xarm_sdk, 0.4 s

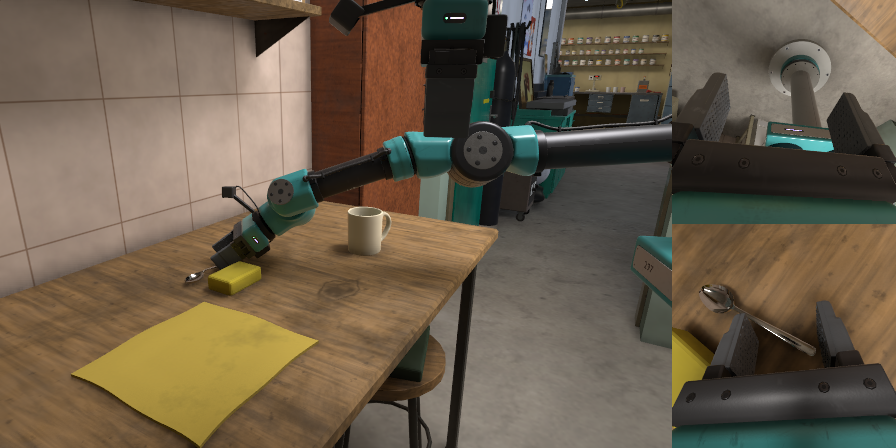R 992 -112 25, 78 31 -55, 37 -93 1, 56. L 573 247 344, 0 0 -100, 0 -100 0, 94. Camera 596 718 382, 17 -94 -31, -98 -18 0
right.set_servo_cartesian([992.5, -112.1, 25.2, 179.0, -56.5, 22.9])
right.set_gripper_position(510)
left.set_servo_cartesian([572.6, 247.0, 344.1, 179.9, -0.1, 0.0])
left.set_gripper_position(850)

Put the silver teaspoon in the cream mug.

right.set_servo_cartesian([992.3, -112.3, 22.7, 179.0, -56.5, 22.9])
